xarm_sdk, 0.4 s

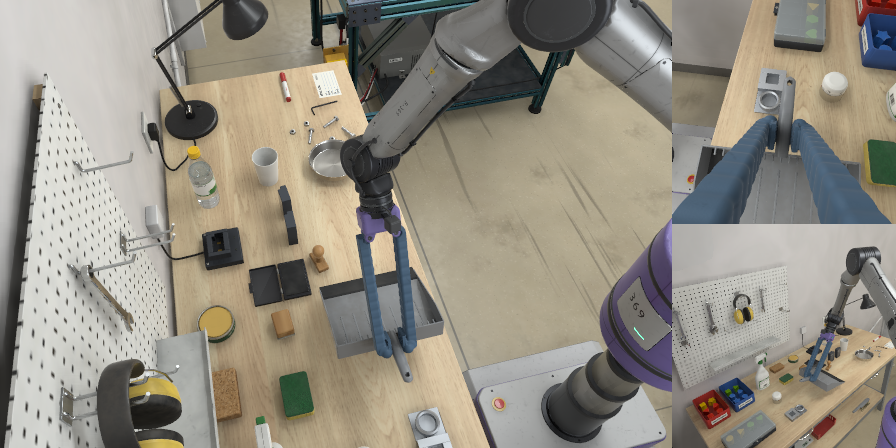R 654 -76 162, -1 57 -82, 100 0 -1, 21. Camera 872 354 1270, -12 -56 -82, -97 23 -1
arm.set_servo_cartesian([654.0, -76.2, 162.1, -179.1, -34.6, 89.8])
arm.set_gripper_position(93)

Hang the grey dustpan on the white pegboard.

arm.set_servo_cartesian([663.3, -81.5, 197.1, -179.5, -38.5, 90.0])
arm.set_gripper_position(1)
